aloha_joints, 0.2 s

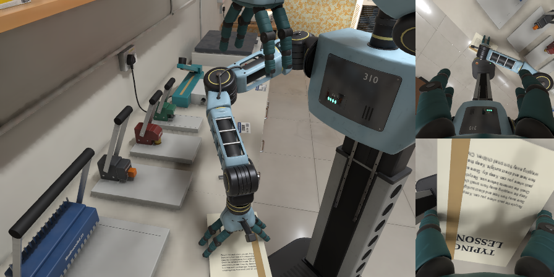R joints 76 13 -103 81 -102 72 -95, 458 -12 1, 0 0 -100, 97 -25 0, 112, tips 19 -83 123, 19 89 118, -19 88 118, -19 -90 117. L joints 138 -8 -104 37 -44 115 -40, 445 -19 513, 0 0 -100, 0 -100 0, 112, tips 19 66 131, 19 -66 131, -19 -66 131, -19 66 131. Torso joints 755. Camera 804 395 690, -45 -70 -56, -84 54 0
[2.406, -0.135, -1.813, 0.652, -0.769, 2.012, -0.702, 1.00, 0.019, 0.066, 0.131, 0.019, -0.066, 0.131, -0.019, -0.066, 0.131, -0.019, 0.066, 0.131, 1.326, 0.235, -1.796, 1.408, -1.774, 1.260, -1.656, 1.00, 0.019, -0.083, 0.123, 0.019, 0.089, 0.118, -0.019, 0.088, 0.118, -0.019, -0.090, 0.117, 0.755]

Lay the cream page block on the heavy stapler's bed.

[2.405, -0.137, -1.813, 0.648, -0.769, 2.013, -0.703, 1.00, 0.019, 0.066, 0.131, 0.019, -0.066, 0.131, -0.019, -0.066, 0.131, -0.019, 0.066, 0.131, 1.327, 0.235, -1.799, 1.415, -1.774, 1.259, -1.687, 1.00, 0.019, -0.081, 0.124, 0.019, 0.083, 0.122, -0.019, 0.088, 0.119, -0.019, -0.086, 0.120, 0.755]
